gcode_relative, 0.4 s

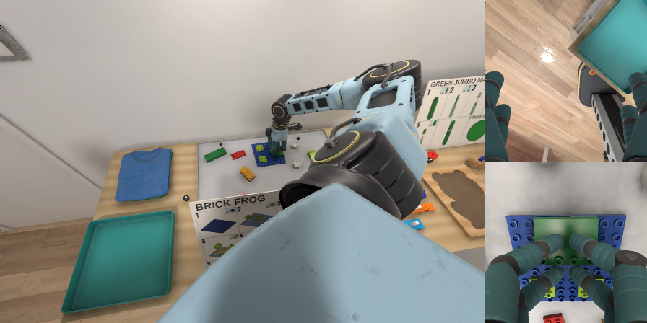R 342 -535 42, 0 -1 -100, -79 61 0, 4, tips 19 -10 131, 19 11 131, -19 11 131, -19 -11 131. L 455 341 370, 0 0 -100, 0 -100 0, 112, tips 19 66 131, 19 -66 131, -19 -66 131, -19 66 131. Base. Head -48 55. Camera 101 -54 677, 38 -43 -82, -74 -67 0

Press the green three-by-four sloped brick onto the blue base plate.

T1 G91 G1 X-0.1 Y1.3 Z-7.1 A-0.1 B-0.1 C0.0 S5.7
T2 G91 G1 X-1.1 Y2.5 Z-0.3 A-0.1 B0.0 C0.0 S111.7
